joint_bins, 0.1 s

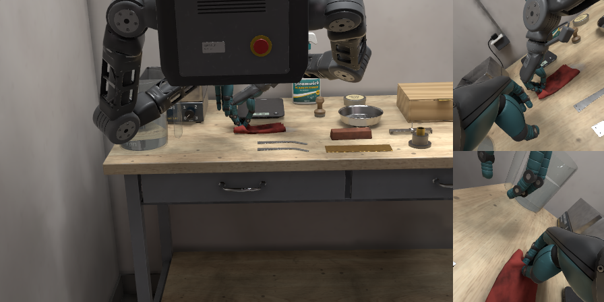R joints 50 15 -66 61 86 -59 -63, 551 11 926, 0 3 -100, -3 100 3, 0, tips 16 41 123, 21 55 125, 4 55 125, -13 52 122. L joints 13 19 -46 123 -5 -93 49, 424 52 1019, -1 0 -100, -100 -1 1, 36, tips 15 -21 124, 21 -72 125, 4 -73 125, -13 -72 121. Torso joints 515. Base. Camera -1494 -72 1622, 93 6 -36, 5 -100 -4

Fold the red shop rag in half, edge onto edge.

127 128 128 127 128 128 126 1 128 128 128 128 128 128 128 128 128 128 128 128 128 128 128 128 128 128 128 96 128 128 128 128 128 128 128 128 128 128 128 128 128 128 128 128
